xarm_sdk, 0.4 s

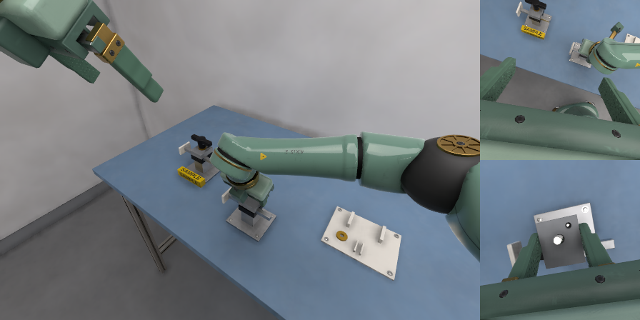R 540 26 946, 37 -16 -91, -47 -88 -4, 49. L 418 206 1279, 55 -18 -82, -35 -94 -3, 110. Base. Camera 155 11 1376, 77 10 -63, 13 -99 0
right.set_servo_cartesian([540.0, 25.6, 945.9, -177.8, -24.0, -29.2])
right.set_gripper_position(380)
left.set_servo_cartesian([417.6, 206.4, 1279.5, -177.6, -35.3, -21.9])
left.set_gripper_position(850)
base.move(0.0, 0.0, 0.0)

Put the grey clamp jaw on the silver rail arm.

right.set_servo_cartesian([539.7, 26.2, 937.2, -180.5, -23.9, -28.5])
right.set_gripper_position(303)
